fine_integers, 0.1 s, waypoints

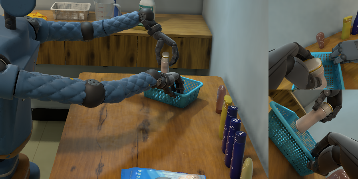R 733 170 69, 44 28 -85, 33 83 44, 0, tips 17 37 123, 24 54 125, 6 53 123, -13 51 122. L 698 284 160, -6 -40 -92, -99 13 0, 30, tips 17 -21 124, 25 -67 125, 6 -68 125, -14 -65 121. Camera 541 -1513 843, 1 91 -41, 100 0 3
73318,16951,6884,6047,26359,5353,48,1733,3672,12310,2410,5393,12457,560,5346,12341,-1289,5093,12202,69812,28353,16041,18453,-21111,3824,2968,1673,-2128,12368,2534,-6708,12481,560,-6784,12489,-1423,-6546,12123

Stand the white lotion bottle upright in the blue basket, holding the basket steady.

73315,16970,6758,6110,26359,5316,0,1898,5414,11680,2316,4383,12062,560,5144,12222,-1289,4493,11902,69820,28534,10041,18412,-21134,3814,1494,1888,-4160,11849,2434,-5510,12175,560,-6191,12291,-1425,-6309,12030
